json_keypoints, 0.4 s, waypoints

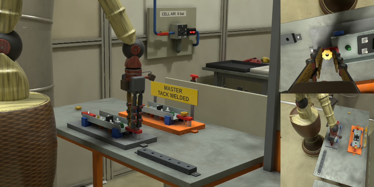R 473 -124 80, -1 0 -100, -10 100 0, 28. Base. Camera -264 -1592 530, 45 87 -20, 89 -46 0
{"arm": {"points": [473.7, -124.1, 199.5, 475.2, -147.8, 79.4, 470.6, -99.7, 79.6]}, "base": [0.0, 0.0, 0.000]}

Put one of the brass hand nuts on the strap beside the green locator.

{"arm": {"points": [473.5, -123.8, 197.9, 475.5, -153.1, 77.8, 469.8, -93.9, 78.1]}}
